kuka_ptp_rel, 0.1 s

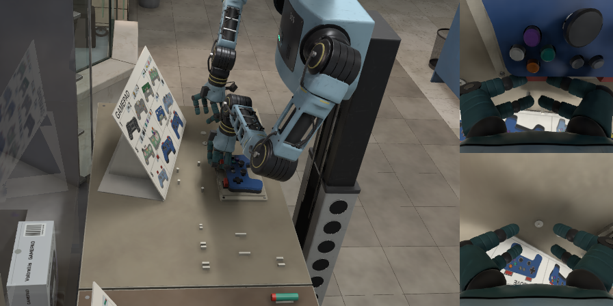R joints 65 73 -126 130 28 -48 -38, 264 -249 51, 15 9 -98, -51 86 0, 44, tips 19 -30 114, 19 30 114, -19 30 114, -19 -30 114. L joints 21 10 -85 97 9 -87 -5, 258 -44 14, 21 0 -98, -1 100 0, 21, tips 19 19 109, 19 -18 108, -19 -11 105, -19 10 105. Torso joints 892. Base. Camera 520 1326 1069, -18 -79 -58, -98 13 12

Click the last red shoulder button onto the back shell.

L: PTP_REL {A1 -0.01, A2 0.05, A3 0.01, A4 0.11, A5 -0.01, A6 -0.06, A7 0.00}
L: GRIP(5.8)
L: SET_thumb({thumb_x 0.0, thumb_y 1.7, thumb_z 0.6})
L: SET_index({index_x 0.0, index_y -1.5, index_z 0.8})
